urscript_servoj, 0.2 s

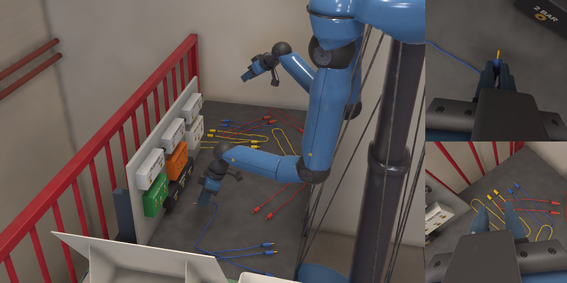R joints 28 -16 136 0 -72 0, 429 -401 333, 66 -35 -67, -47 -88 0, 28. L joints -20 -3 89 -11 -68 39, 470 116 82, 35 6 -93, 27 -96 4, 12. Torso joints 831. Base. Camera 32 1381 1157, 25 -81 -53, -96 -28 -3
servoj([0.4886, -0.2764, 2.3730, -0.0004, -1.2602, 0.0040]) # right
rq_move(180) # right
servoj([-0.3466, -0.0538, 1.5526, -0.1889, -1.1835, 0.6742]) # left
rq_move(222) # left
set_torso([0.831])
set_base([0.000, 0.000, 0.0000])

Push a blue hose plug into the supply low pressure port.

servoj([-0.3833, -0.0281, 1.5011, -0.1882, -1.0906, 0.5173]) # left
rq_move(255) # left
